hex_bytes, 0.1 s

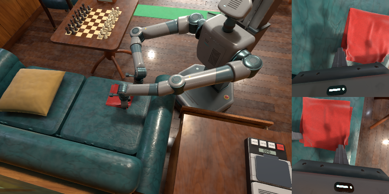R -153 1136 716, -30 95 7, 24 0 97, 0. L -217 1139 554, -12 99 1, -15 -3 99, 0. Camera 1604, -4 87 49, 100 5 0

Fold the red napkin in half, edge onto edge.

8118007D7800800800FFF800800800800800800FF1
